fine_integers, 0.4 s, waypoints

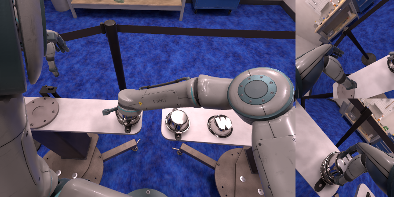R 461 224 80, 0 0 -100, 87 50 0, 82, tips 15 -1 123, 24 96 121, 6 96 123, -8 29 64, -17 31 57. L 429 418 335, 0 0 -100, -94 -33 0, 93, tips 15 10 122, 21 -103 119, 4 -105 123, -13 -106 119, -28 -102 98. Camera 120 21 696, 55 17 -82, 29 -96 0
46142,22371,8047,15699,27197,33,8168,1510,-75,12296,2378,9558,12132,571,9628,12340,-760,2856,6410,-1693,3094,5657,42935,41810,33528,-25609,18183,-2,9310,1496,972,12202,2128,-10339,11906,401,-10490,12291,-1257,-10562,11937,-2829,-10152,9841

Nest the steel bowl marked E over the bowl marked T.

46046,22264,10374,15696,27196,-167,6663,1693,3249,12006,2261,8081,12314,583,8074,12273,-783,2870,6281,-1684,3100,5736,42914,41803,33534,-25608,18183,-3,9310,1496,972,12202,2128,-10339,11906,401,-10490,12291,-1258,-10562,11937,-2829,-10152,9841
